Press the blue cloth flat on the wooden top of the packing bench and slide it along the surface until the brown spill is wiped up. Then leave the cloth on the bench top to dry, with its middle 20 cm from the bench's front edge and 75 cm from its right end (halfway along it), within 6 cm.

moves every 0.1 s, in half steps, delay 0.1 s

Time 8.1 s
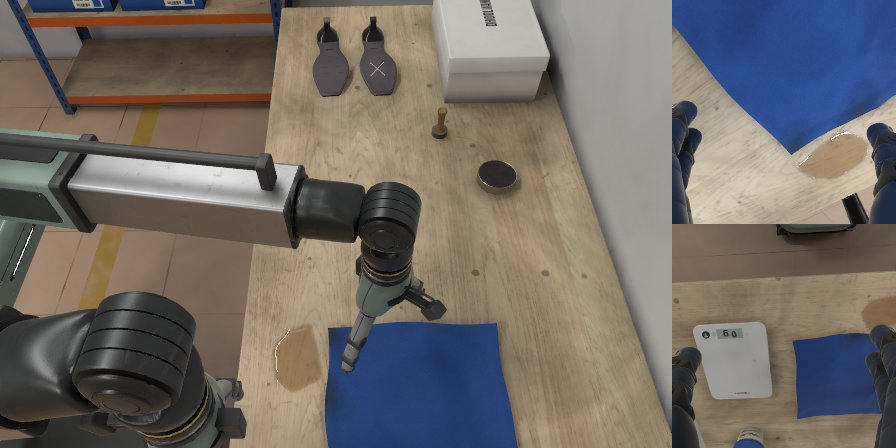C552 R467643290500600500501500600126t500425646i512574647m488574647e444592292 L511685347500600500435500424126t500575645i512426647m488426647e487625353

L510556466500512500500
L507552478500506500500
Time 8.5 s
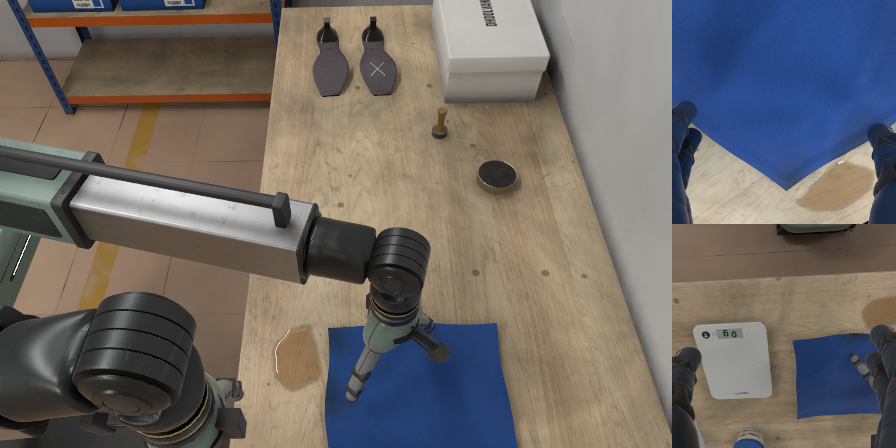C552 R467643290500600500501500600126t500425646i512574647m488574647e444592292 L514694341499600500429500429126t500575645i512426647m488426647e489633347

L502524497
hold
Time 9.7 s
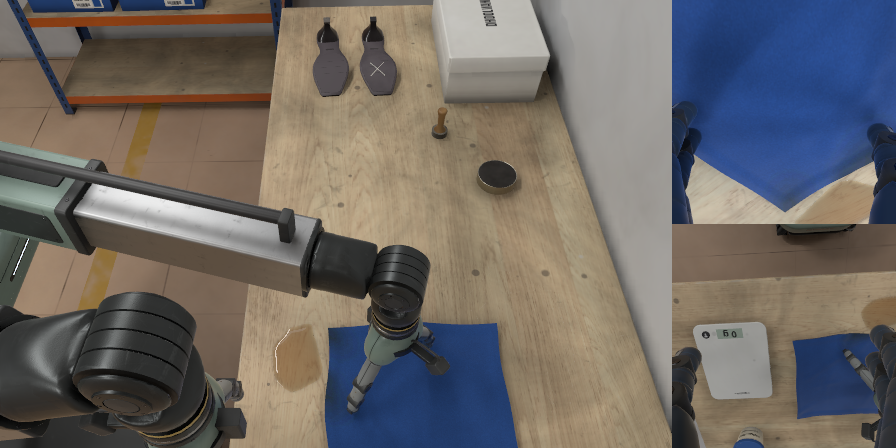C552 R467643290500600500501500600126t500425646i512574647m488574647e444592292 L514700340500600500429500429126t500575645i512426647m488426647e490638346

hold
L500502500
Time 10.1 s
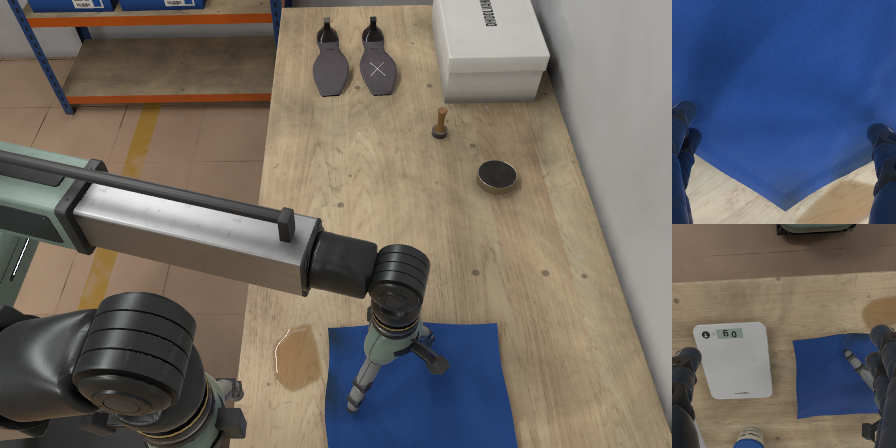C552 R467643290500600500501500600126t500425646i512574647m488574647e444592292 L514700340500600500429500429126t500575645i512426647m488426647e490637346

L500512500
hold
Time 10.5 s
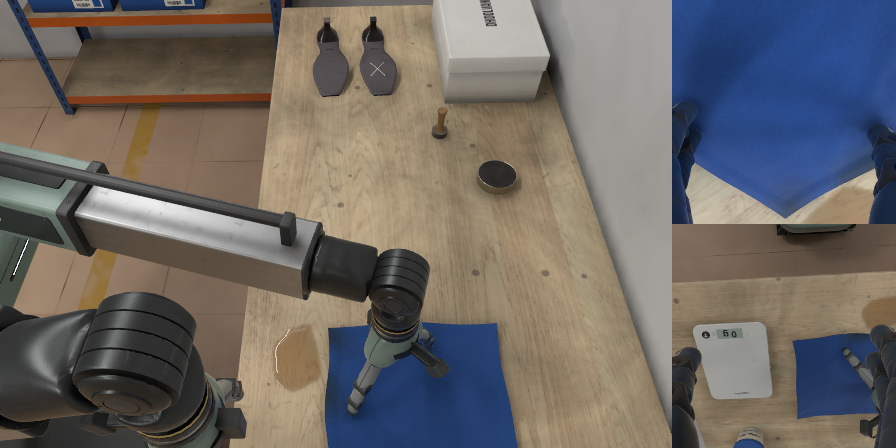C552 R467643290500600500501500600126t500425646i512574647m488574647e444592292 L514702340500600500429500429126t500575645i512426647m488426647e490639346

hold
L500500500
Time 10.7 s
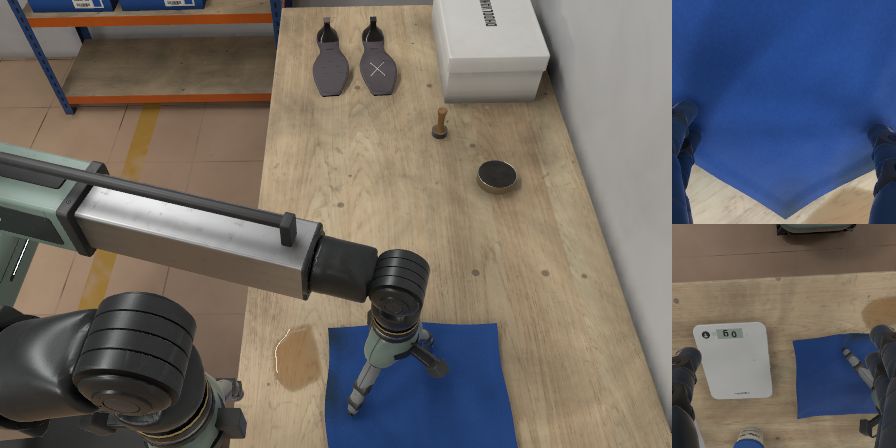C552 R467643290500600500501500600126t500425646i512574647m488574647e444592292 L514702340500600500429500429126t500575645i512426647m488426647e490639346

L500504500
hold
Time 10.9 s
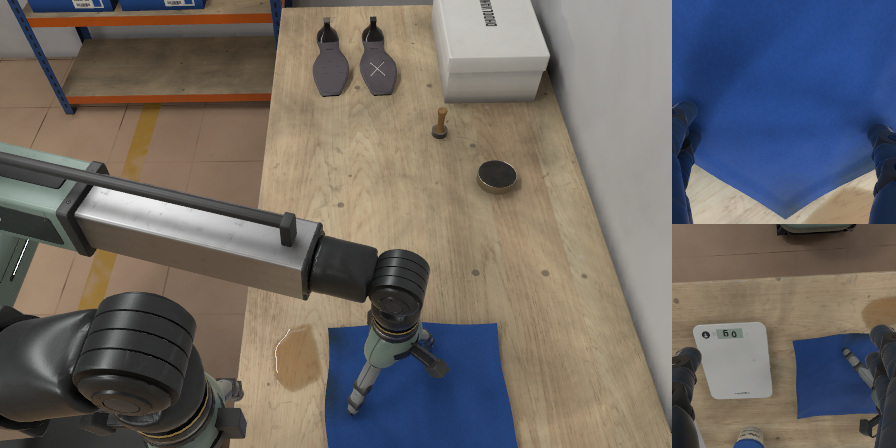C552 R467643290500600500501500600126t500425646i512574647m488574647e444592292 L514702340500600500429500429126t500575645i512426647m488426647e490639346

hold
hold
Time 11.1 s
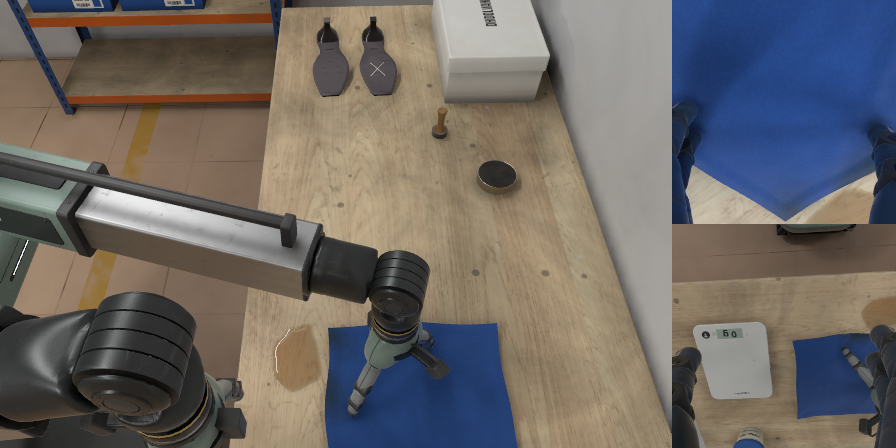C552 R467643290500600500501500600126t500425646i512574647m488574647e444592292 L514702340500600500429500429126t500575645i512426647m488426647e490640346

L500500500
L500502500
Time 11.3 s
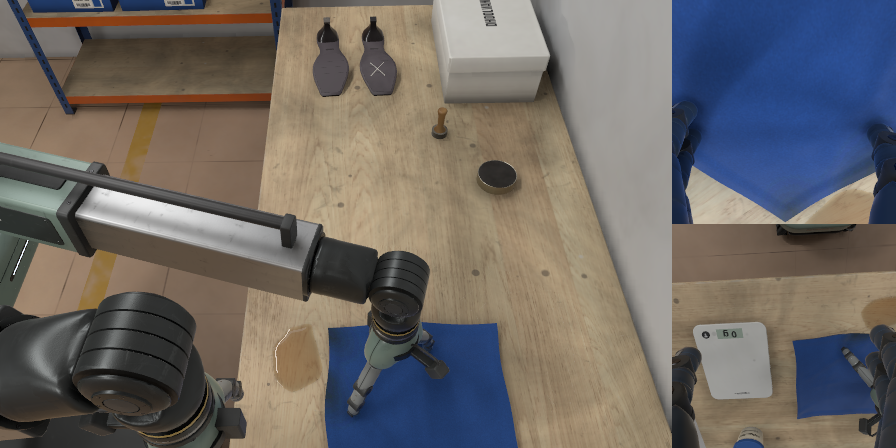C552 R467643290500600500501500600126t500425646i512574647m488574647e444592292 L514702340500600500429500429126t500575645i512426647m488426647e490640346

hold
L500502500
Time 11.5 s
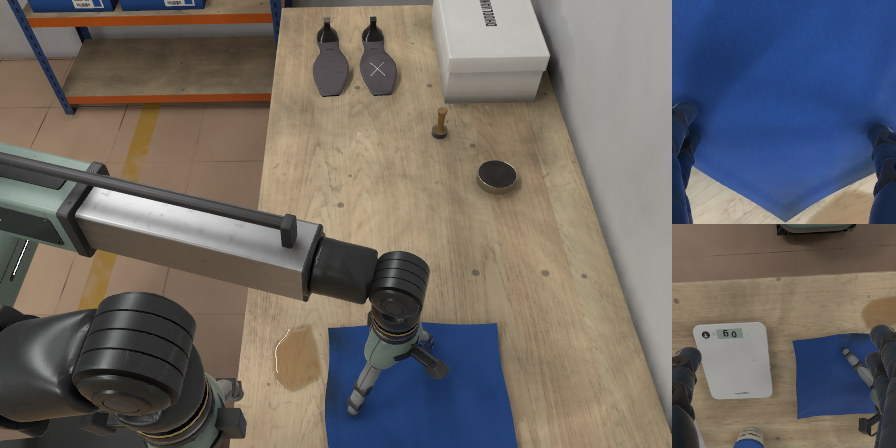C552 R467643290500600500501500600126t500425646i512574647m488574647e444592292 L514703340500600500429500429126t500575645i512426647m488426647e490640346

hold
hold
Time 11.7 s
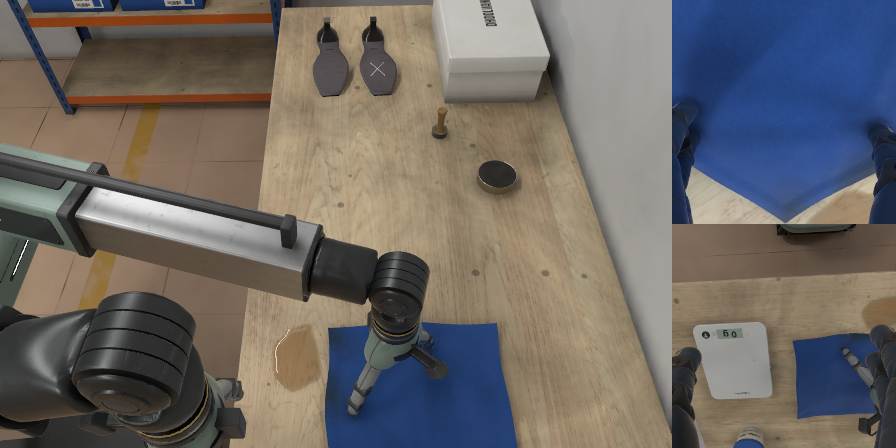C552 R467643290500600500501500600126t500425646i512574647m488574647e444592292 L514703340500600500429500429126t500575645i512426647m488426646e490640346

L500504500
hold
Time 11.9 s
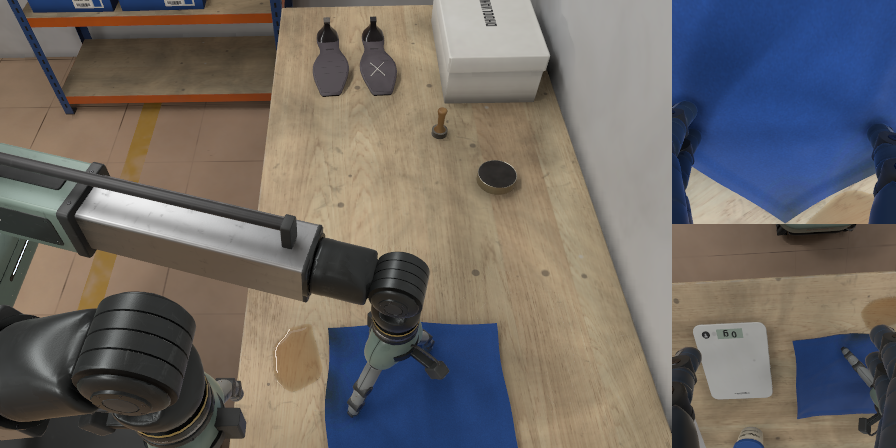C552 R467643290500600500501500600126t500425646i512574647m488574647e444592292 L514703340500600500429500429126t500575645i512426647m488426646e490640346

hold
L500504500
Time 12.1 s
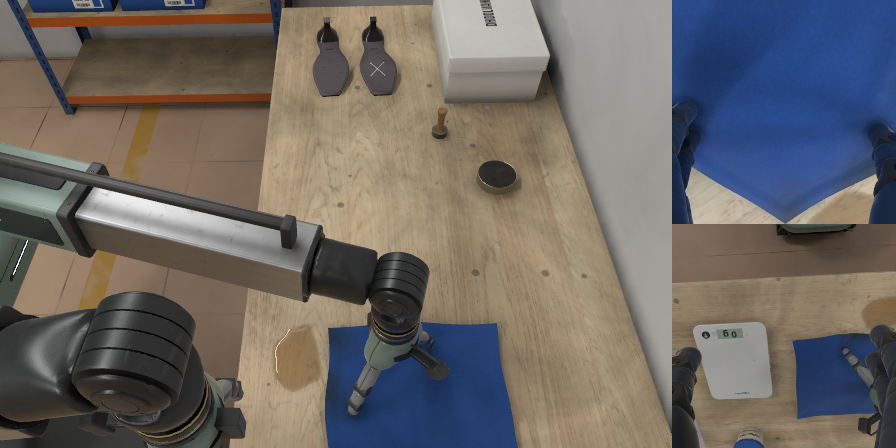C552 R467643290500600500501500600126t500425646i512574647m488574647e444592292 L514703340500600500429500429126t500575645i512426646m488426646e490640346

hold
hold
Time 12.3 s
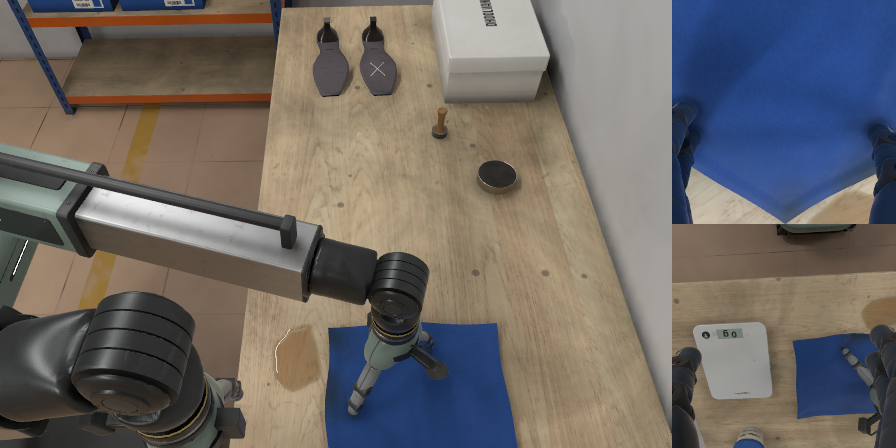C552 R467643290500600500501500600126t500425646i512574647m488574647e444592292 L514703340500600500429500429126t500575645i512426646m488426646e490640346

L496504502
L491506503
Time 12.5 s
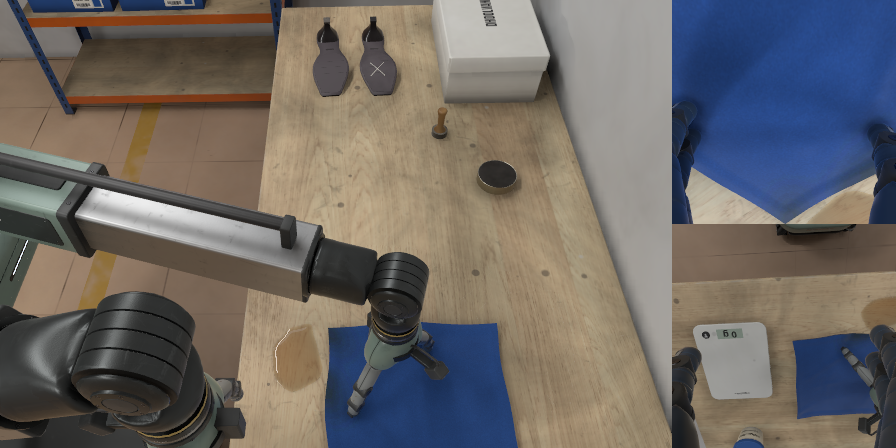C552 R467643290500600500501500600126t500425646i512574647m488574647e444592292 L514703340500600500429500429126t500575645i512426646m488426646e490640346

L483506508
L475504510m500501501
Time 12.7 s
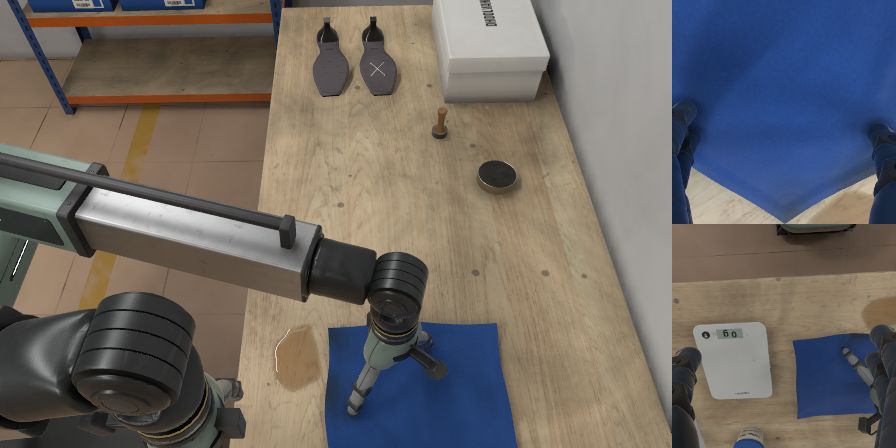C552 R467643290500600500501500600126t500425646i512574647m488574647e444592292 L513703340500600500429500429126t500575645i512425646m488425646e489640346

L471504512i500502501m500502501
L469504511
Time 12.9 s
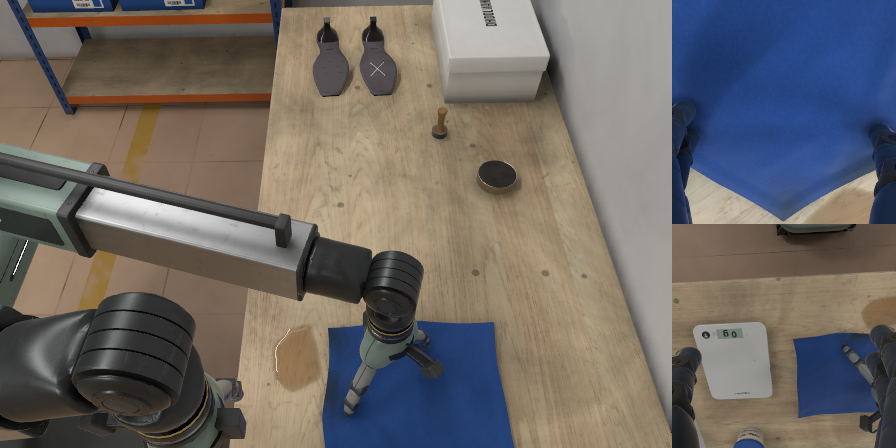C552 R467643290500600500501500600126t500425646i512574647m488574647e444592292 L512703340500600500429500429126t500576645i512425646m488424646e488640347

L471504512t500499501m500503501
L471504512i500503501m500503501
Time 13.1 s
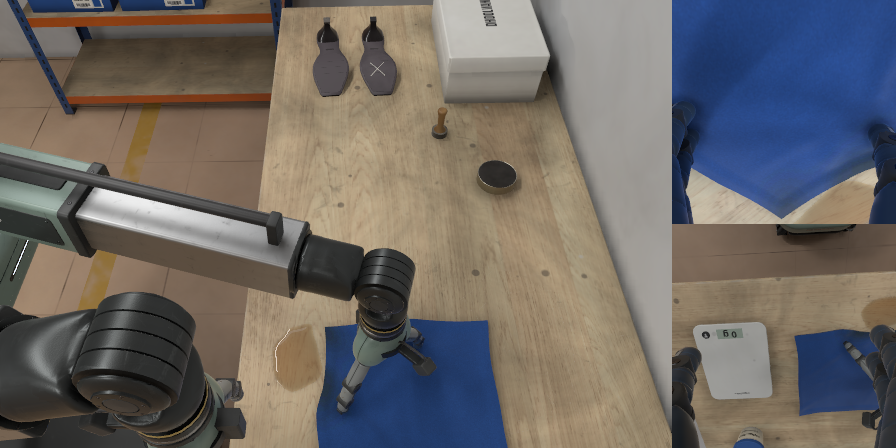C552 R467643290500600500501500600126t500425646i512574647m488574647e444592292 L510703341500600500429500429126t500576645i512425646m488425646e485640348

L471504512m500503501
L471504512t500498500m500503501
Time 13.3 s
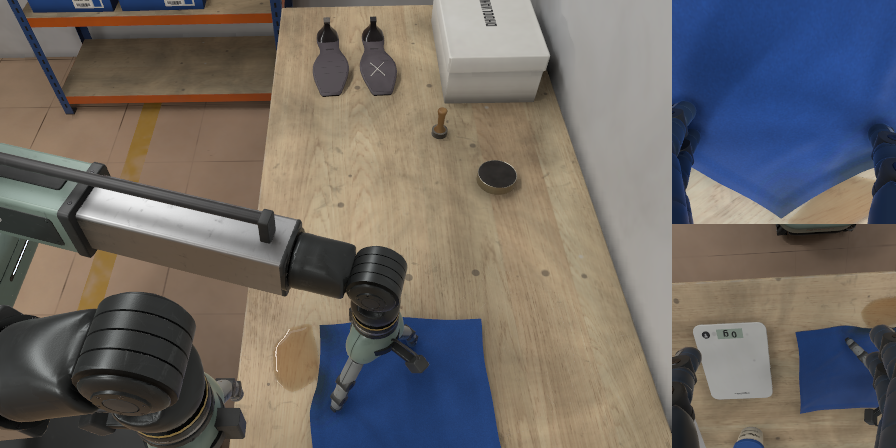C552 R467643290500600500501500600126t500425646i512574647m488574647e444592292 L508703342500600500429500429126t500576646i512425646m488425646e483640348

L471504512
L471504512
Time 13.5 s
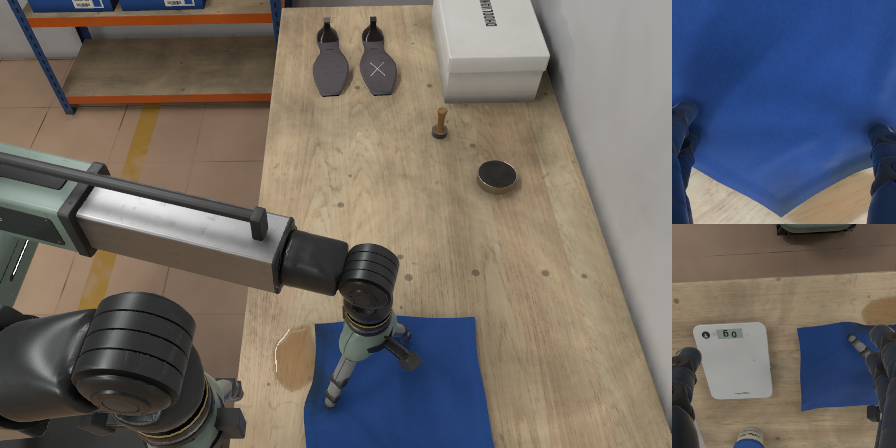C552 R467643290500600500501500600126t500425646i512574647m488574647e444592292 L505703343500600500429500429126t500575646i512426647m488426647e481640349

L471504512
L469506511
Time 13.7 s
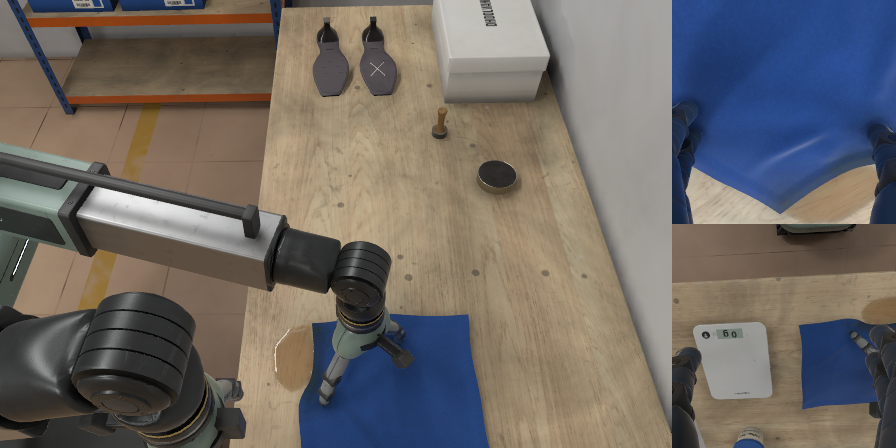C552 R467643290500600500501500600126t500425646i512574647m488574647e444592292 L503703344500600500429500430126t500575645i512426647m488426647e479640350

L470506509
L470504509
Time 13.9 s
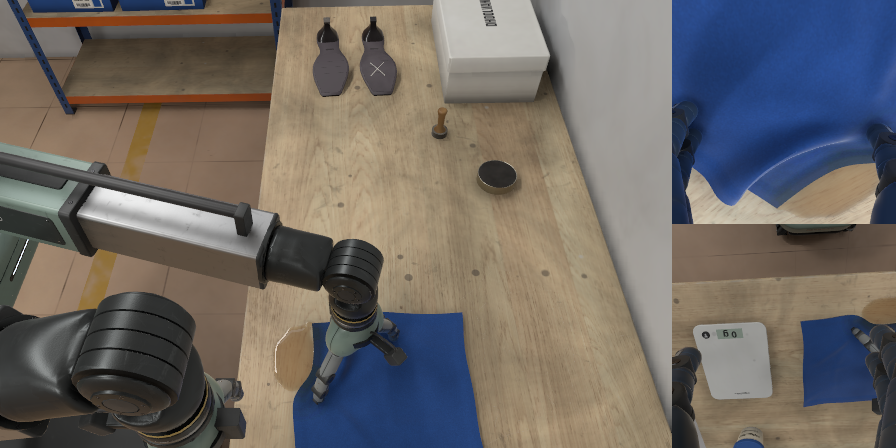C552 R467643290500600500501500600126t500425646i512574647m488574647e444592292 L500703345500600500429500430126t500574645i512426647m488426647e475640351

L470504509
L469506511t500500501
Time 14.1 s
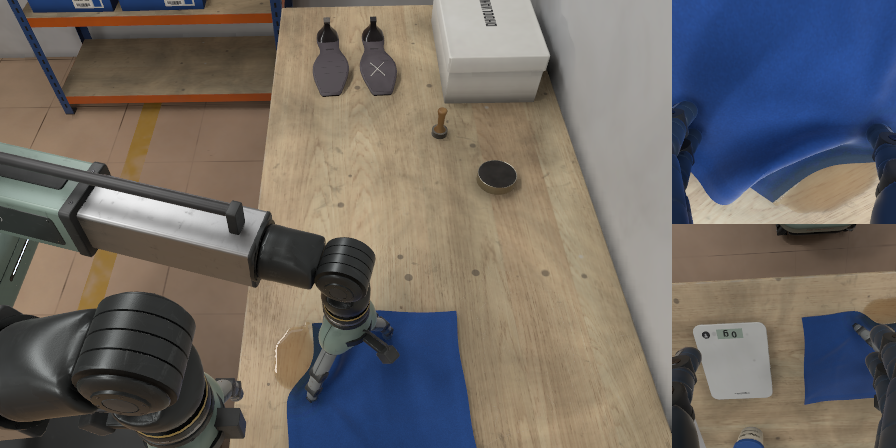C552 R467643290500600500501500600126t500425646i512574647m488574647e444592292 L498703345500600500429500429126t500574645i512426647m488426647e474640352

L469506511
L471506512
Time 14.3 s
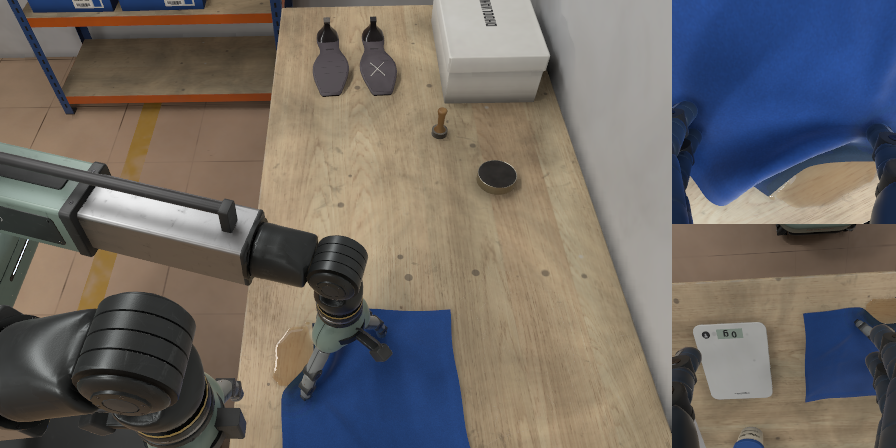C552 R467643290500600500501500600126t500425646i512574647m488574647e444592292 L496703346500600500429500429126t500575646i512426647m488426647e470640353

L471506512
L471506512
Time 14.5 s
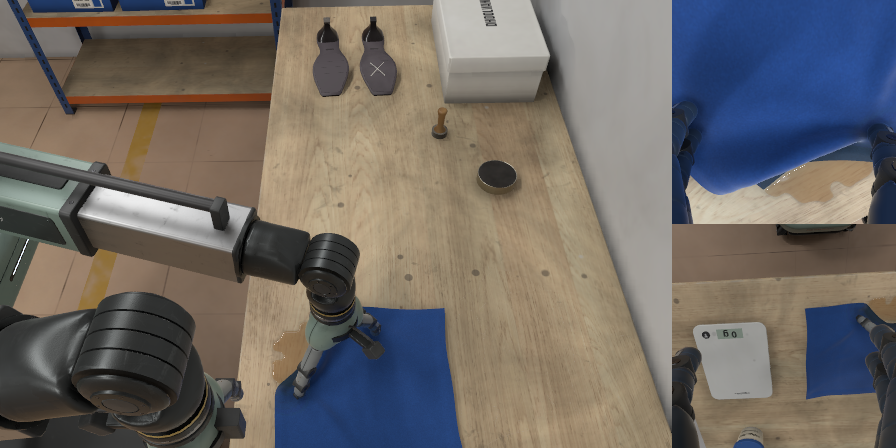C552 R467643290500600500501500600126t500425646i512574647m488574647e444592292 L494703347500600500429500429126t500576646i512426647m488426647e469640353

L475506510
L478506507
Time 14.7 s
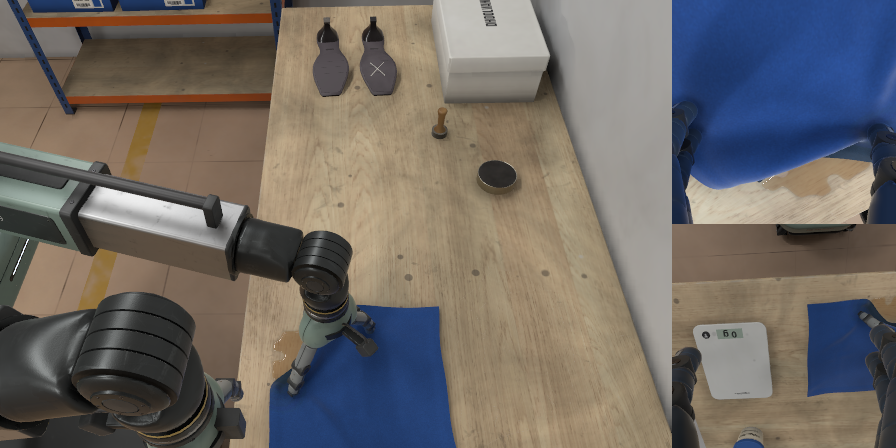C552 R467643290500600500501500600126t500425646i512574647m488574647e444592292 L492703348500600500429500429126t500576646i512426647m488426647e467640354

hold
hold
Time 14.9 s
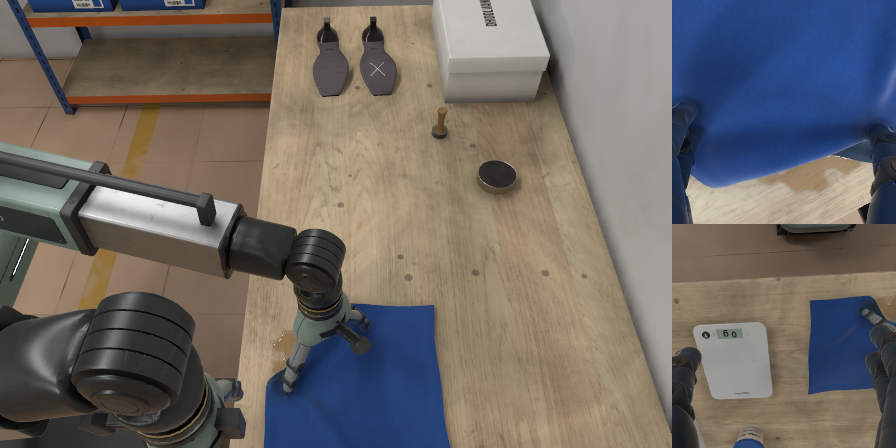C552 R467643290500600500501500600126t500425646i512574647m488574647e444592292 L490703348500600500429500429126t500576646i512426647m488426647e465640355

Lt500498500
hold
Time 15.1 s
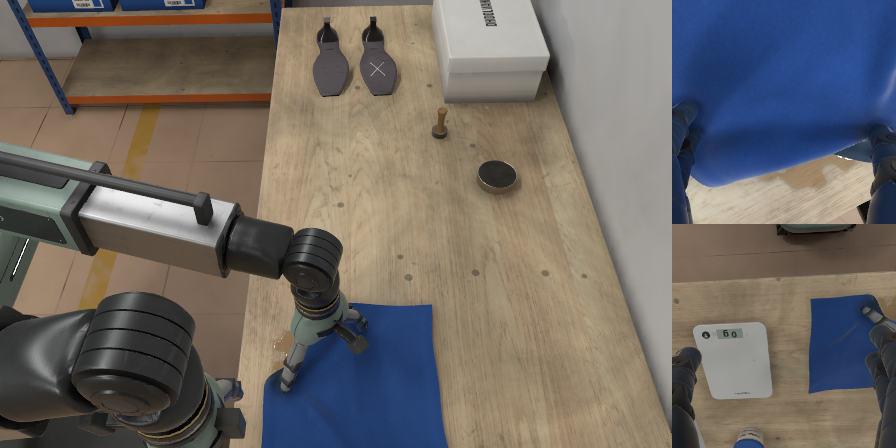C552 R467643290500600500501500600126t500425646i512574647m488574647e444592292 L489703349500600500429500429126t500576646i512426647m488426647e465640355

hold
L497504505
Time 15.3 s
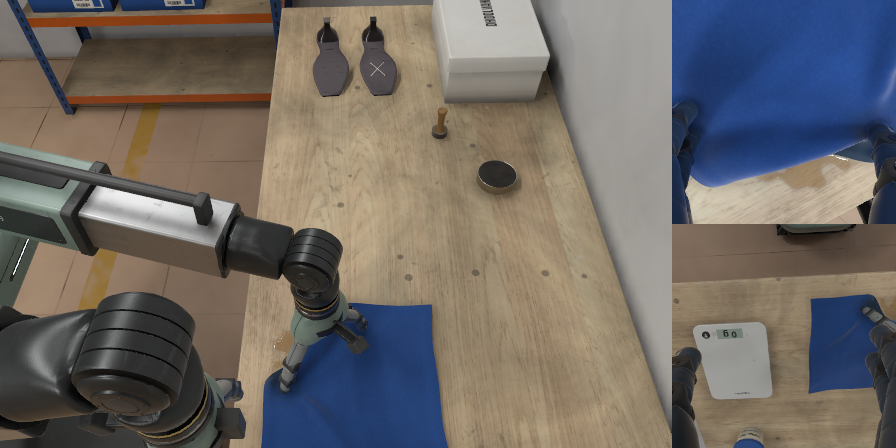C552 R467643290500600500501500600126t500425646i512574647m488574647e444592292 L489703349500600500429500429126t500575645i512426646m488426646e465640355

L494504508i500502501
L493506514
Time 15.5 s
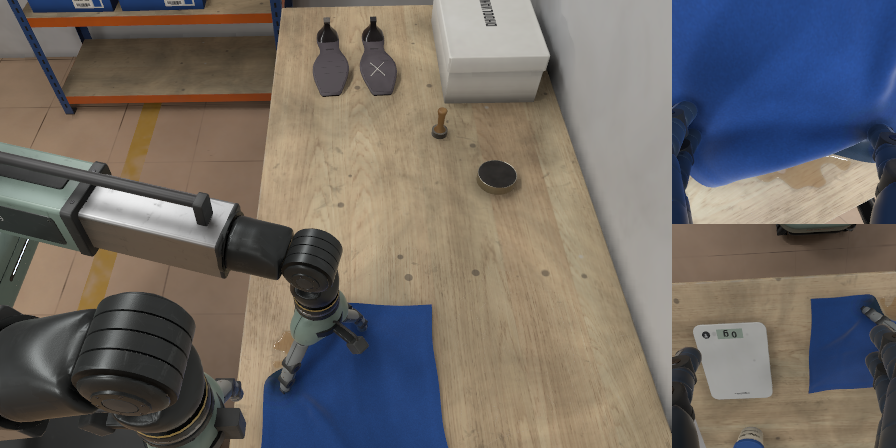C552 R467643290500600500501500600126t500425646i512574647m488574647e444592292 L489703349500600500429500430126t500575645i512426646m488426646e465640355

L491506518
L490506522
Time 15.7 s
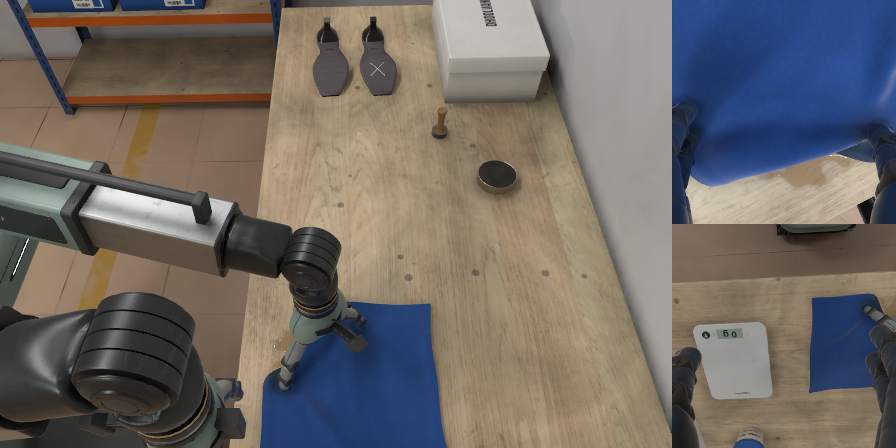C552 R467643290500600500501500600126t500425646i512574647m488574647e444592292 L489703349500600500429500430126t500575645i512426647m488426647e464640355

L490506522
L491506525i500501501
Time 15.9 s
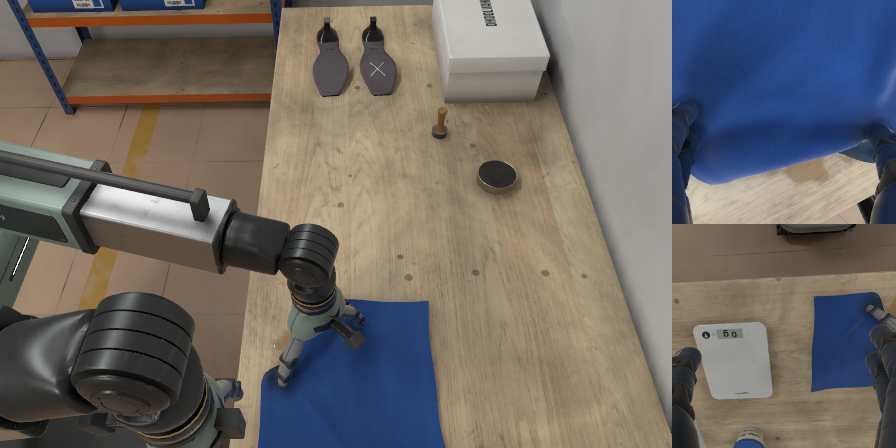C552 R467643290500600500501500600126t500425646i512574647m488574647e444592292 L488703351500600500429500430126t500575645i512426647m488426647e463640357

L492506526
L492506526m500501501
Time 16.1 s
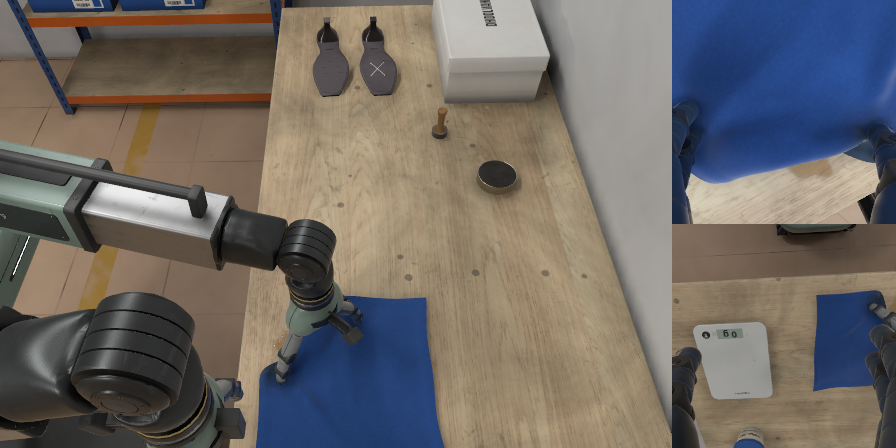C552 R467643290500600500501500600126t500425646i512574647m488574647e444592292 L487703352500600500429500430126t500575645i512426647m488427647e463640358

L493506524
L493506524t500498501
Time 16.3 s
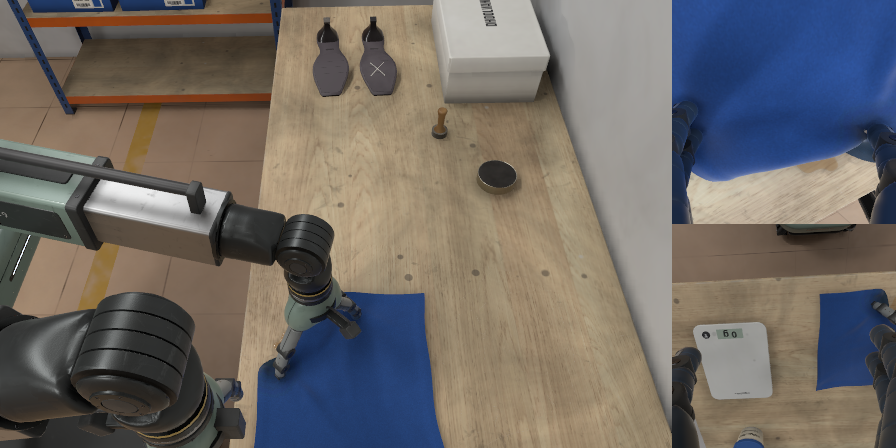C552 R467643290500600500501500600126t500425646i512574647m488574647e444592292 L487703354500600500429501430126t500575645i512426647m488427647e462640360

L495506526i500501500
L495506526
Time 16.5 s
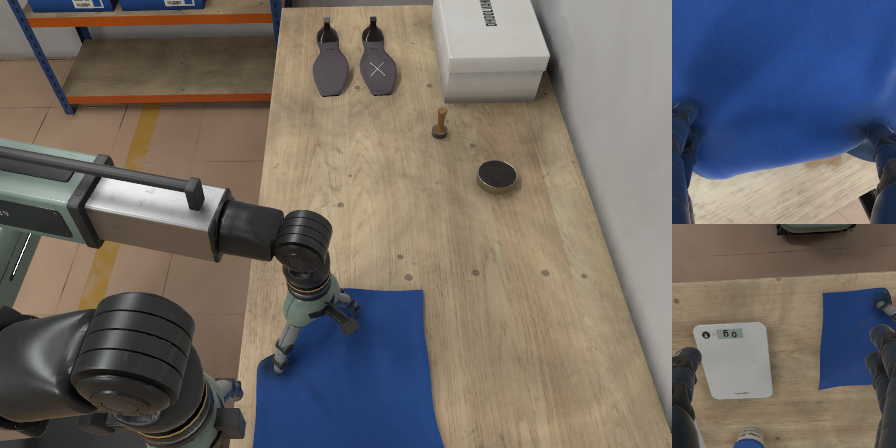C552 R467643290500600500501500600126t500425646i512574647m488574647e444592292 L486703356500600500429501430126t500575645i512426647m488426647e462640361

L497506527m500501500
L497506527
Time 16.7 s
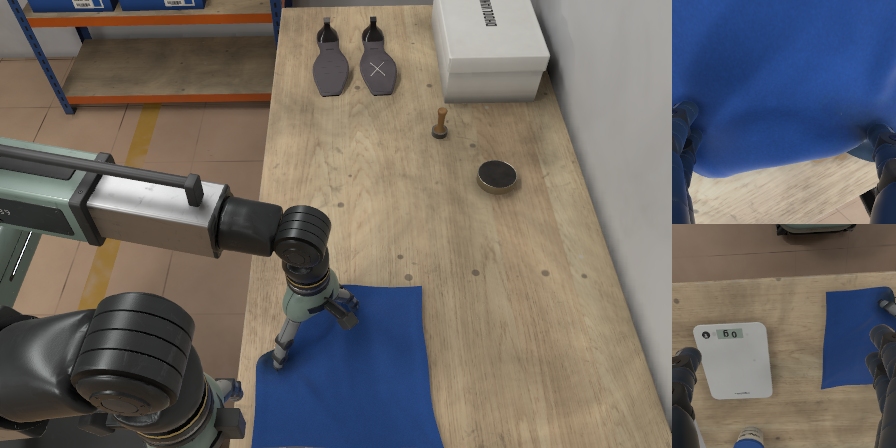C552 R467643290500600500501500600126t500425646i512574647m488574647e444592292 L486703358500600500429501430126t500575645i512426647m488426647e461640363

L497506527
L500506526
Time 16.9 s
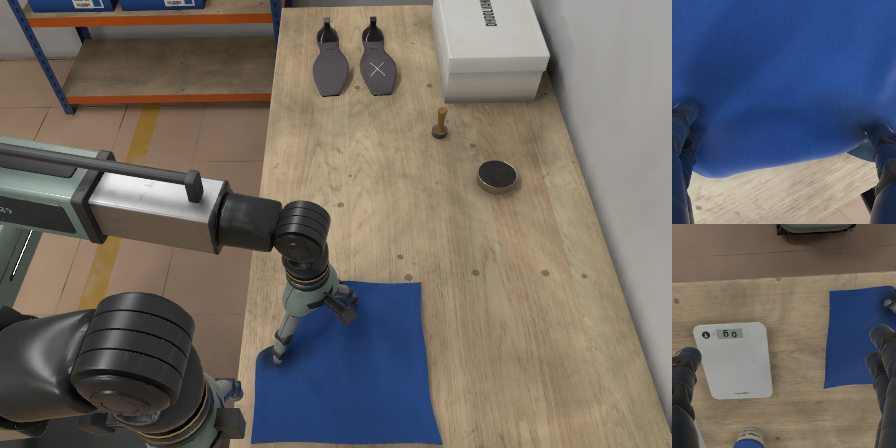C552 R467643290500600500501500600126t500425646i512574647m488574647e444592292 L486703360500600500429501430126t500576645i512427647m488427647e461640364

L500506526
L500506526t500497502
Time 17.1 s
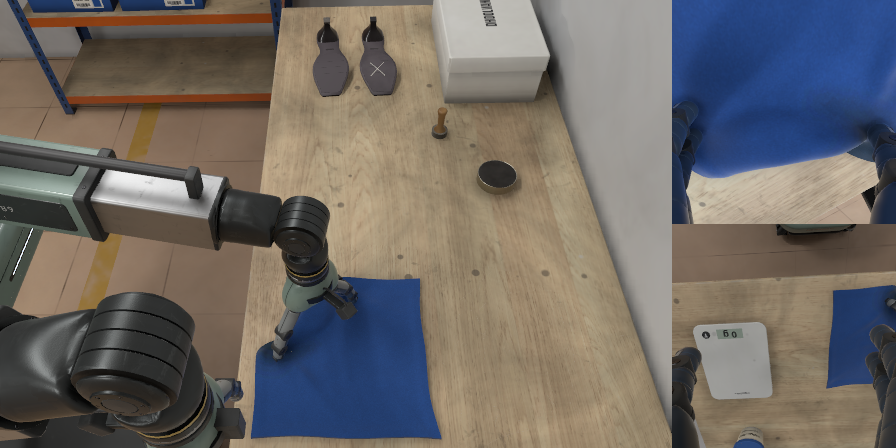C552 R467643290500600500501500600126t500425646i512574647m488574647e444592292 L486703362500600500429500430126t500576645i512427647m488427647e461640366

L500504526
L500506526
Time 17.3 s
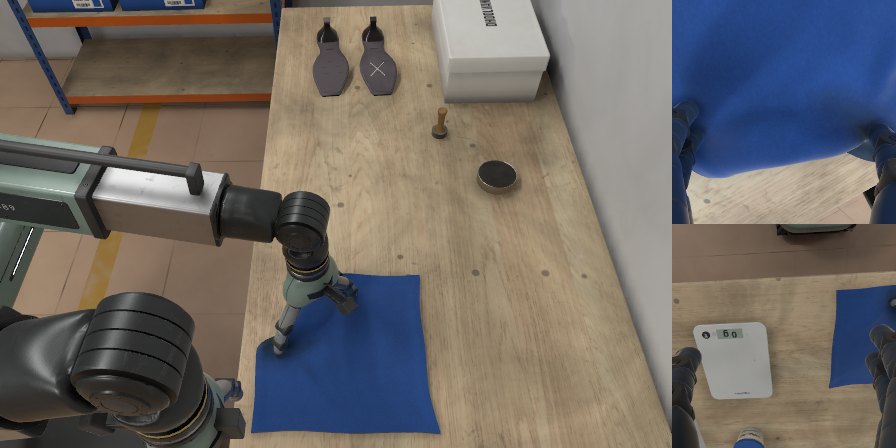C552 R467643290500600500501500600126t500425646i512574647m488574647e444592292 L486703364500600500429500430126t500576645i512427647m488427647e461640367

L500506526m500499500
L500506526
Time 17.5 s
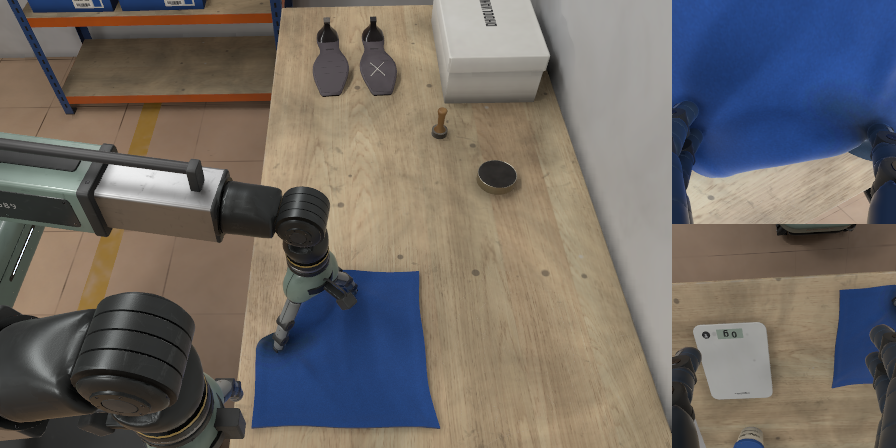C552 R467643290500600500501500600126t500425646i512574647m488574647e444592292 L486703366500600500429500430126t500576646i512427647m488427647e461640370

L500506526i500500499
L500506526
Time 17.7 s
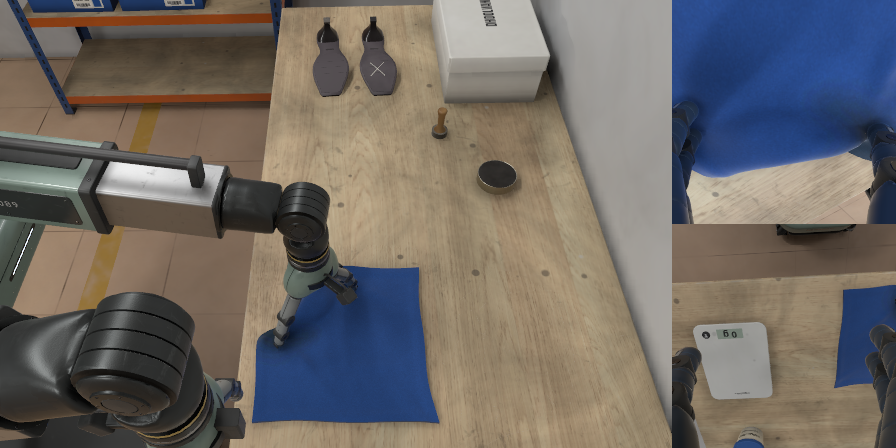C552 R467643290500600500501500600126t500425646i512574647m488574647e444592292 L486703367500600500429500430126t500576646i512427647m488426647e461640370

L500506526t500496501i500499500m500501500
L500506526i500499500
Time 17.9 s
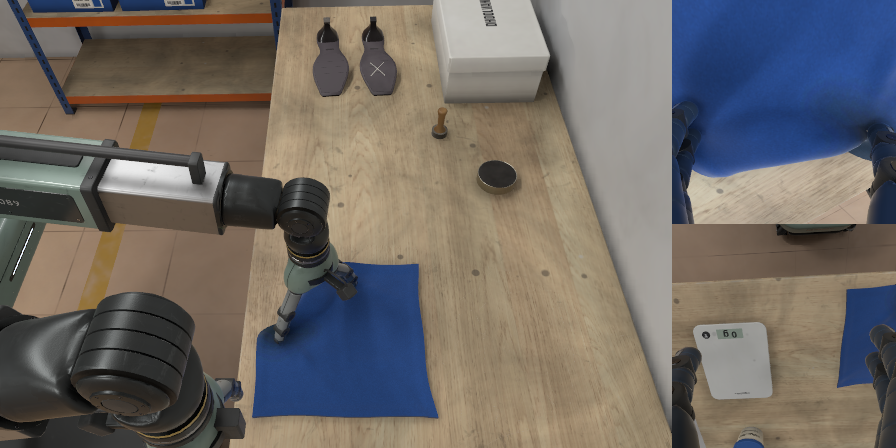C552 R467643290500600500501500600126t500425646i512574647m488574647e444592292 L486703369500600500429500430126t500576646i512427646m488426647e461640372

L500506526
L500506522
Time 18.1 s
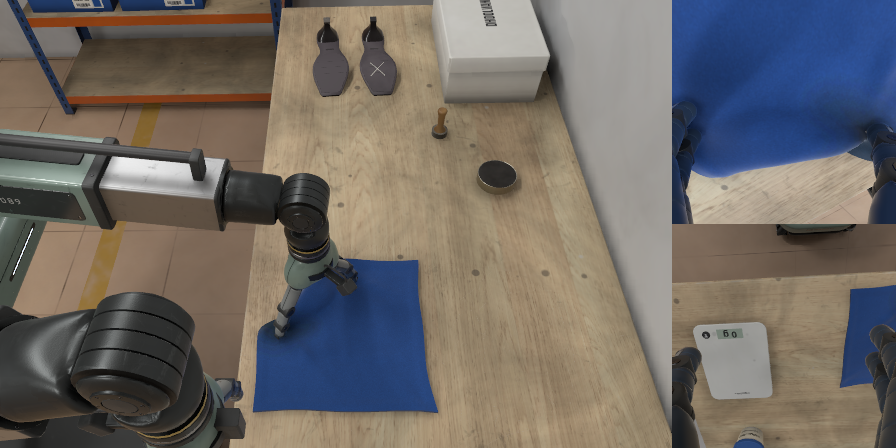C552 R467643290500600500501500600126t500425646i512574647m488574647e444592292 L486703372500600500429500430126t500575646i512426646m488426646e461640374

L500506519t500497501
hold
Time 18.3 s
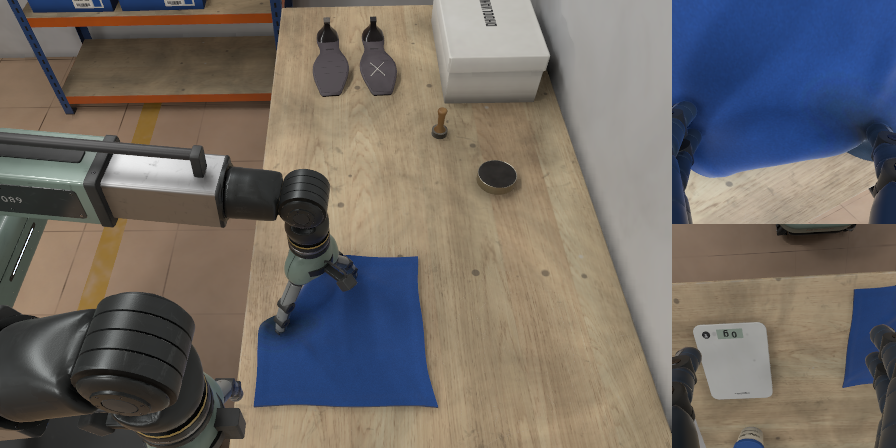C552 R467643290500600500501500600126t500425646i512574647m488574647e444592292 L486703373500600500429500430126t500575646i512426646m488426646e461640375

hold
Li500500501
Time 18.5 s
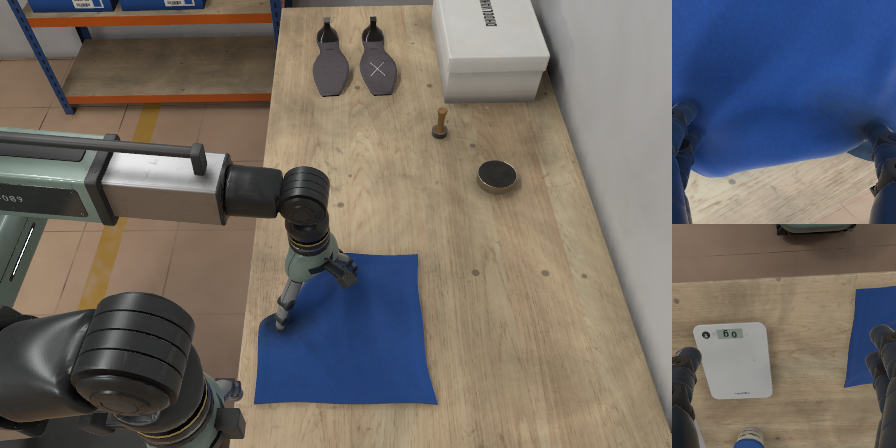C552 R467643290500600500501500600126t500425646i512574647m488574647e444592292 L486703374500600500429500430126t500575645i512426646m488426646e461640376

hold
Li500501501
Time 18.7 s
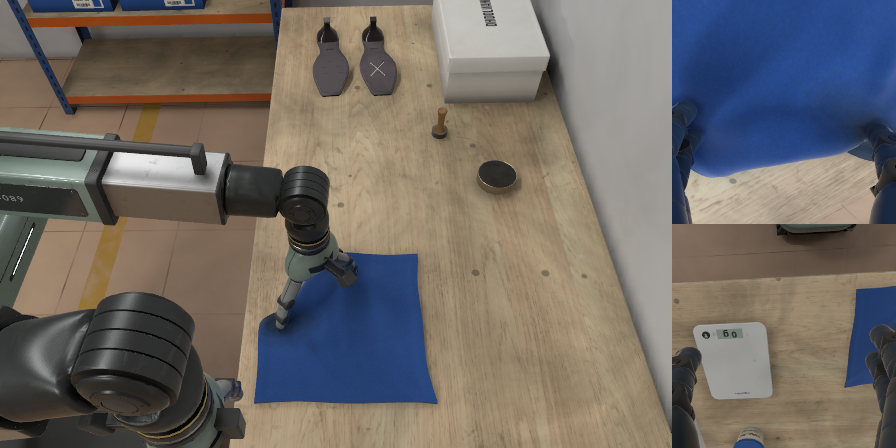C552 R467643290500600500501500600126t500425646i512574647m488574647e444592292 L486703374500600500429500430126t500575645i512425646m488426646e461640376

hold
L499506504i500501500
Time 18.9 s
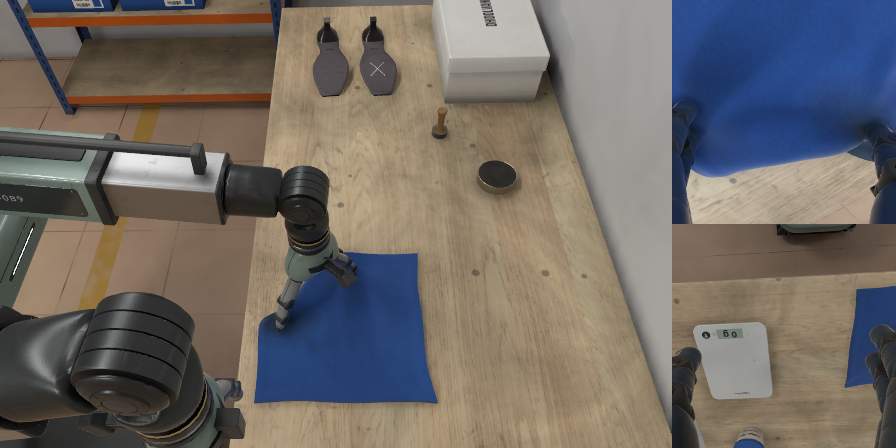C552 R467643290500600500501500600126t500425646i512574647m488574647e444592292 L486703374500600500429500430126t500575645i512425647m488426646e461640376

L499506509
L499504516
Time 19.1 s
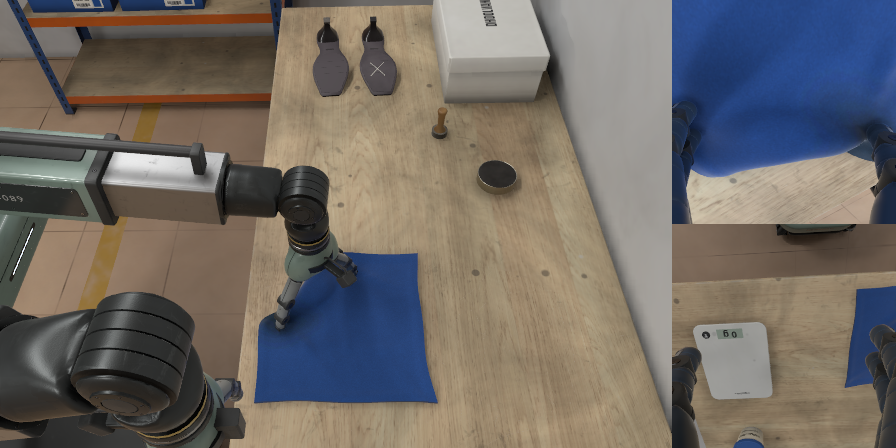C552 R467643290500600500501500600126t500425646i512574647m488574647e444592292 L486703374500600500429500430126t500575645i512425647m488426646e461640376

L499504523i500501500
L500506526i500501500
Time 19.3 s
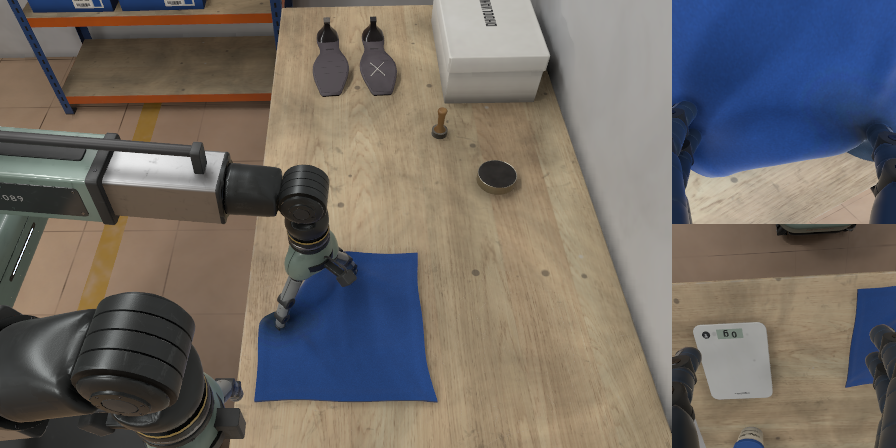C552 R467643290500600500501500600126t500425646i512574647m488574647e444592292 L486703375500600500429500430126t500575645i512426647m488426646e461640377

L498506528
L500506529m500501501
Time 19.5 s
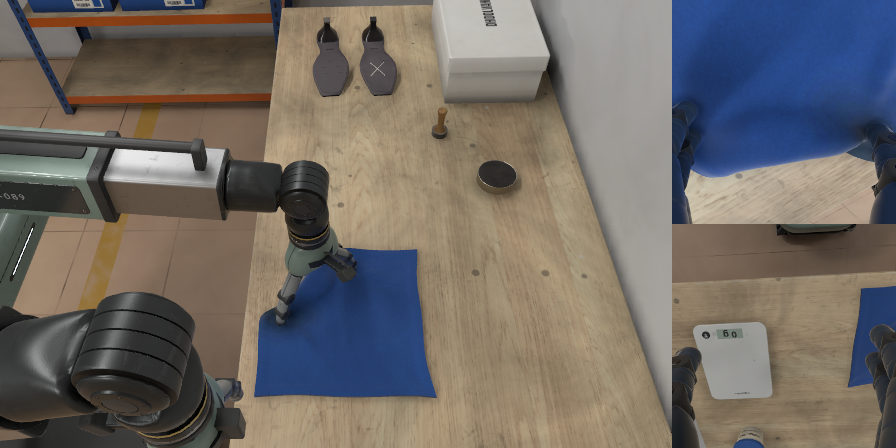C552 R467643290500600500501500600126t500425646i512574647m488574647e444592292 L486703377500600500429500430126t500575645i512426646m488426646e461640379

L499506531
L501506532
